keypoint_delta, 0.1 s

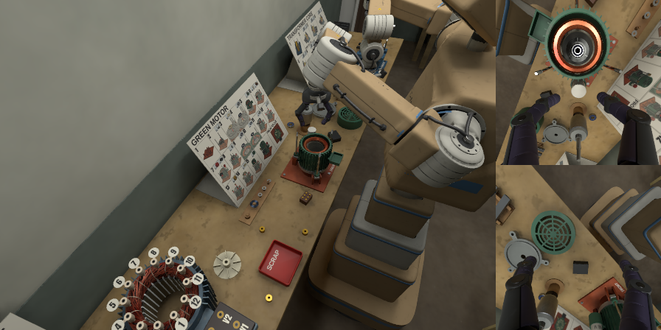R 361 729 894, 0 100 1, 27 0 -96, 126, tips 0 -75 146, 0 74 147. L 173 688 777, -1 100 -1, -100 -1 -3, 58, tips 0 38 146, 0 -37 147. Base. Camera 862, -7 76 65, 100 9 0

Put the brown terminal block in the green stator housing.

R500500500 L496480485496500496505500504t500500500i500499500 B500500500
